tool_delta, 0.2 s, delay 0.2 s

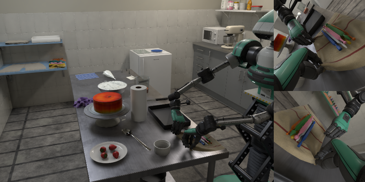R 236 732 1280, -19 98 -10, 33 -3 -94, 0, tips 13 37 125, 21 49 125, 4 50 126, -13 47 122, -28 49 109. L 287 735 1128, -20 98 -4, 32 2 -95, 0, tips 15 -42 122, 21 -56 124, 4 -56 124, -12 -53 122, -27 -56 110. Base. Camera 1594, 0 34 94, 100 1 0

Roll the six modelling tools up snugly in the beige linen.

R493498501500497500500t503514496i499492497m501497498r500500500l500501500 L495498500500497499501t500496498i500503499m500501500r500500500l500499500 B500500500
